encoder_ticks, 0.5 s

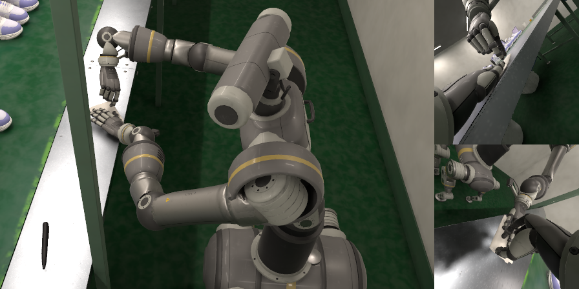R joints 64 51 -28 66 98 -99 -121, 630 -375 829, 26 16 -95, -47 88 2, 11, tips 15 23 105, 18 55 105, 5 36 58, -8 34 51, -18 33 47. L joints 74 -8 -90 70 -8 -43 65, 614 -290 762, 39 -24 -89, -62 64 -45, 24, tips 46 -88 62, 22 -121 81, 3 -129 86, -15 -122 81, -33 -104 71. Torso joints 169. Camera 360 800 1910, -6 -69 -73, -99 -2 11
2780,2626,1735,2800,3158,917,669,11,15,23,105,18,55,105,5,36,58,-8,34,51,-18,33,47,2895,1955,1027,2843,1953,1563,2788,24,46,-88,62,22,-121,81,3,-129,86,-15,-122,81,-33,-104,71,169

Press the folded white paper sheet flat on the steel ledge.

2778,2628,1711,2792,3168,939,655,11,15,22,105,18,55,105,5,37,58,-8,34,51,-18,33,48,2896,1953,1027,2840,1953,1563,2787,25,47,-87,63,22,-121,81,3,-128,86,-15,-121,82,-33,-104,71,168
